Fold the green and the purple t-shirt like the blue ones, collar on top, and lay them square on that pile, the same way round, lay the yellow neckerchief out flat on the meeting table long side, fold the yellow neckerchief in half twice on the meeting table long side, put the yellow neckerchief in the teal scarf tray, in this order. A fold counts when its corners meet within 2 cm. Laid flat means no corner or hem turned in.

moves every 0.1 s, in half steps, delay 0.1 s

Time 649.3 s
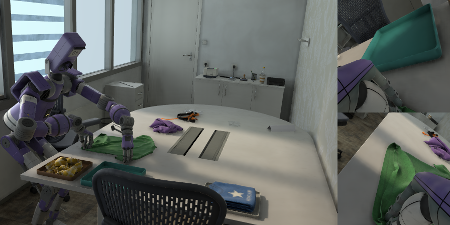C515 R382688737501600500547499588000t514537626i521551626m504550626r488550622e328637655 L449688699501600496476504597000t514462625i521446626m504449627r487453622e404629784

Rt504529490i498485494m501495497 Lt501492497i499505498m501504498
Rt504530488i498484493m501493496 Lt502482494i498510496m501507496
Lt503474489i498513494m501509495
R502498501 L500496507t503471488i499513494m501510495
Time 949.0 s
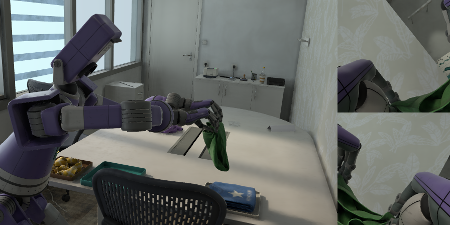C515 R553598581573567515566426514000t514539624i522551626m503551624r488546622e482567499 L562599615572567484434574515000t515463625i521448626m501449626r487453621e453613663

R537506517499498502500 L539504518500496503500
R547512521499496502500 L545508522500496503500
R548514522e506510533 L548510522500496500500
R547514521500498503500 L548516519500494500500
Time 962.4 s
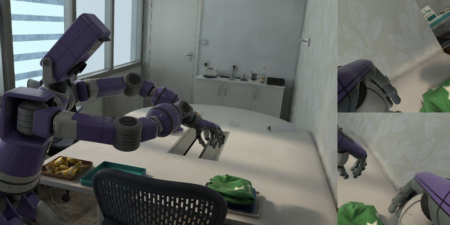C515 R550619593526596512584471546023t515530623i521567625m504569625r488568622e474586513 L567638639537593490409538517013t515467624i521440625m504438625r487440622e460572656

R482434502502472494500 L501500506492478484500t500499500i500501500m500501500
R479438502501478498500 L501498506494486488500i500499500
R475438504499484502500 L500500507499490492500e494510508
R469436510498488503500 L501500506499492494500
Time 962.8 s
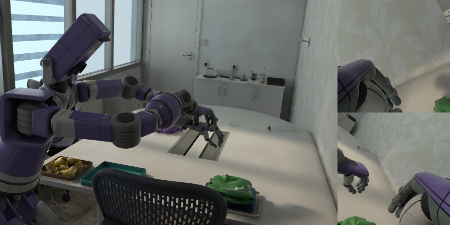C515 R546604593528594519571466562026t515526624i521567626m504567625r488568622e474581508 L567637641548587491413548500005t516462623i521443625m504441625r487440622e456577661

R462440512498488503500 L502500504499494494500
R454438516499486504500 L501502506499494494500
R449436520498488506500e498458506 L501500506499494494500
R445438522497488505500e497456510 L501500506499494494500
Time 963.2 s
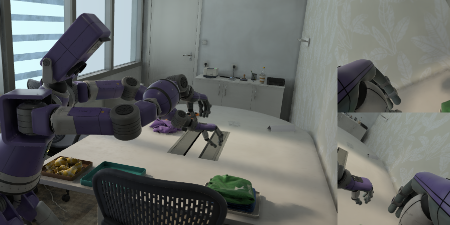C515 R537589596523595521564469570027t515526624i521567626m504567625r488568622e474574508 L568637642553584494415553494009t515465624i521441625m504441625r487440622e456579662

R438440522498488503500e495462504 L501502506498494496500
R436440521498488503500 L501500506498494496500
R437446519497488505500 L501502506501494496500
R446452518498490503500 L502498504501494496500
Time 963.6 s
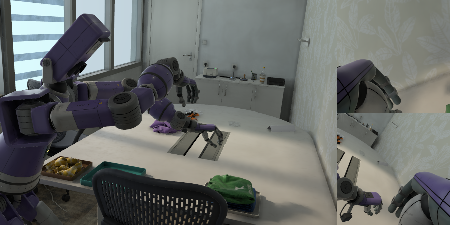C515 R523575601519596520559472576027t515526624i521567626m504567625r488568622e473565510 L568637643556583495417555490009t515465624i521441625m504441625r487440622e455581663

R458464517499492502500 L500502503500496497500
R479480509
hold
hold
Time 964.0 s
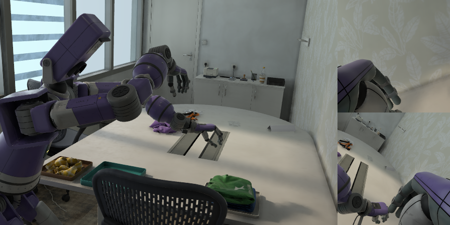C515 R514567604517596520555474580027t515526624i521567626m504567625r488568622e472560512 L568637644558581497419557488009t515465624i521441625m504441625r487440622e455582663

hold
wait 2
L499498504500498500500 B500500499
L497498508 B500500497
L494500513500498500500 B500500495
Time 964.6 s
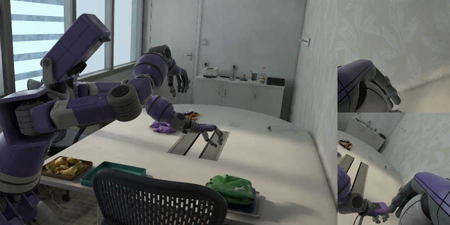C515 R514567604516597520555474579027t515526624i521567626m504567625r488568622e472560512 L568637645558581497419557487009t515465624i521441625m504441625r487440622e455582663

L492502519500498500500 B501500493
L490502525500496500500 B501499492
L486500530500496500500 B500499490
L484498533500494500500 B500499488
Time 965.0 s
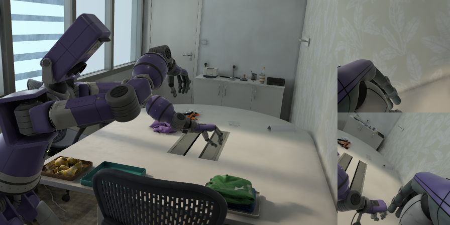C515 R515567602517597520556474578027t515526624i521567626m504567625r488568622e471560510 L569637645558581497419557487009t515465624i521441625m504441625r487440622e455582664

L481498538500494500500 B501500486
L480502542500494500500 B501500484
L481504548500494500500e479494522 B501499483
L477500550500492500500 B501499481
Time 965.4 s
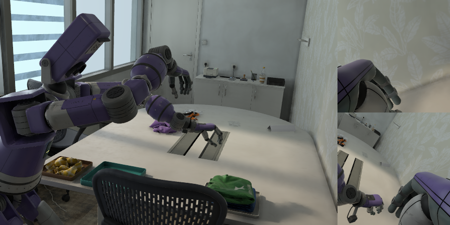C515 R517567596518596519559474576027t515526624i521567626m504567625r488568622e469560506 L568637645558581497419558487009t515465624i521441625m504441625r487440622e456582665

L475498549500492500500 B500499481
L472502556500492500500 B500499479
L472500561500492500500 B501499479
R500500500 L472500561500490500500 B501499478
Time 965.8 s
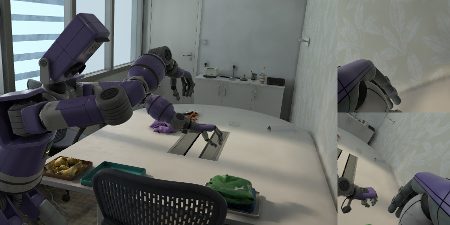C515 R519567587519597518564474572027t515526624i521567626m504567625r488568622e465560500 L568637645558581497419558487009t515465624i521441625m504441625r487440622e456581666

L473500559500490500500e470496528 B501499477
L471500562500490500500e468494529 B501499476
L469498564500490500500e464496531 B501499476
L470502567500490500500e461498531 B501499476
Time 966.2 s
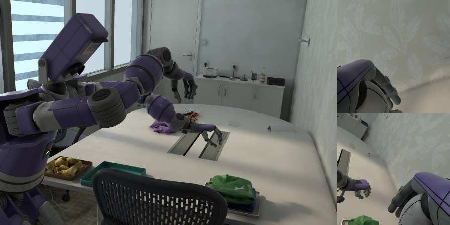C515 R520567578520597517568474568027t515526624i521567626m504567625r488568622e461560493 L568637645559581498420558487009t515465624i521441625m504441625r487440622e457581667

L471502562500492500500e462498529 B501499477
L471500562500492500500 B501499477
L471500562500490500500 B501499477
L472500561500490500500 B501499477
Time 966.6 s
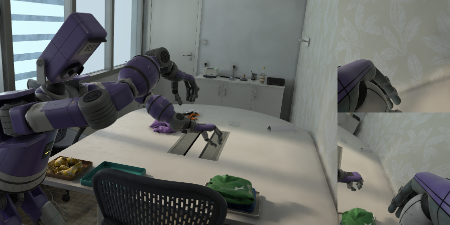C515 R521567566521596516574474562027t515526624i521567626m504567625r488568622e456560487 L568637645559581497420558487009t515465624i521441625m504441625r487440622e457581668

L473500559499490502500 B501499478
L474500555499492502500 B501499479
L475500553500492500500 B501499480
L476500551500492500500 B501499481
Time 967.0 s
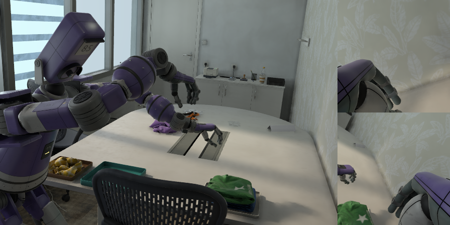C515 R521567555522596514578474557027t515526624i521567626m504567625r488568622e451560482 L568637645558581497419557486009t515465624i521441625m504441625r487440622e457581668

L478500548500494500500 B500499483
L480500545500494500500 B500499484
L481500541500494500500 B501499485
L484502533500494500500 B501500487
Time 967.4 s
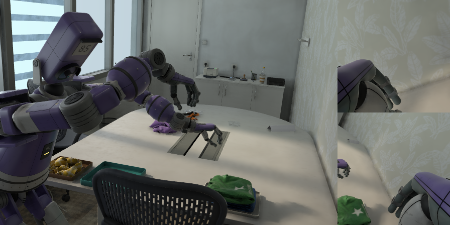C515 R521567548523597513580474553027t515526624i521567626m504567625r488568622e446560477 L568637645558581497419558487009t515465624i521441625m504441625r487440622e456582668

L486502530 B500500488
L489500526500496500500 B500499490
L489500522 B500499493
L492500514500498500500 B501500494
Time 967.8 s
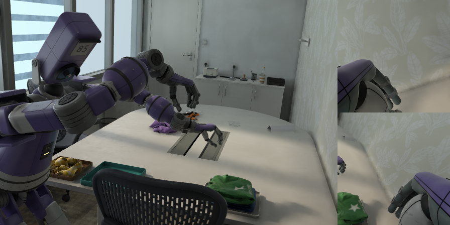C515 R520567542523597512583474550027t515526624i521567626m504567625r488568622e443560475 L568637645558581497419558486009t515465624i521441625m504441625r487440622e456582667

L496500509 B501500496
L500500507
hold
hold
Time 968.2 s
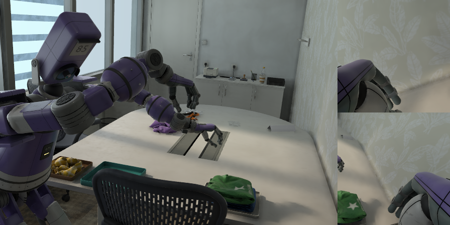C515 R520567540523597512583474549027t515526624i521567626m504567625r488568622e442560474 L568637645558581497419557487009t515465624i521441625m504441625r487440622e456582667

hold
hold
R500502500 L500502500
R501514498e509530504 L500514500e500514500
R503532500e521564508 L500532500e498532499
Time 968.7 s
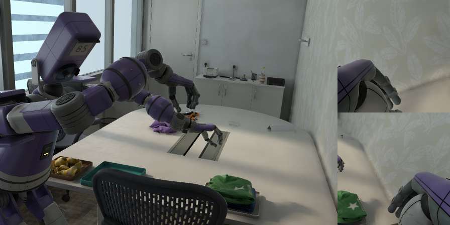C515 R520567540524596512583474549027t515526624i521567626m504567625r488568622e442560474 L568637645558581497419558487009t515465624i521441625m504441625r487440622e456582667

R503546500500500503500e525580510 L500544500500500503500e498548503
R502552501e524586512 L499552502e498554503
R500552500e520584509 L499554502e500552500
R499552502e517576507 L500550500e503548500
